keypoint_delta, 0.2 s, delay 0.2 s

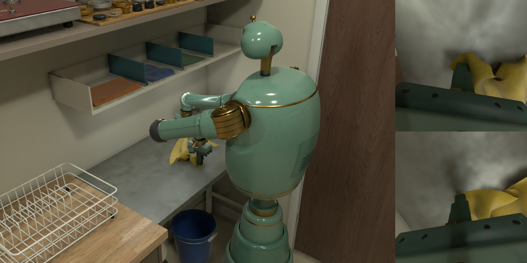R -82 1044 1886, -10 99 0, 86 9 -51, 0. L 4 1044 1607, 3 99 10, -79 -4 61, 0. Base. Camera 1919, 0 48 88, 100 1 0

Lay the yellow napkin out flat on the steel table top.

R500502496500499500499499500 L495502471500501498500501498 B500500500
